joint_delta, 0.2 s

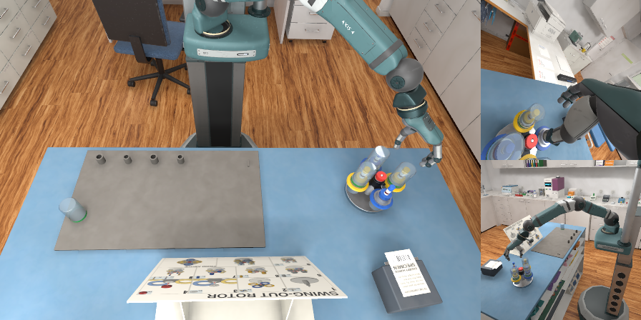R joints -46 56 56 28 -2, 590 560 241, 6 3 -100, 68 73 6, 62, tips 15 8 124, 22 85 125, 4 85 125. Torso joints 748. Base. Camera 1039 51 862, -56 5 -83, 2 100 4

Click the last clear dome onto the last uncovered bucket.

R531424614468499500t500499500i500500500m500500500 B500500500
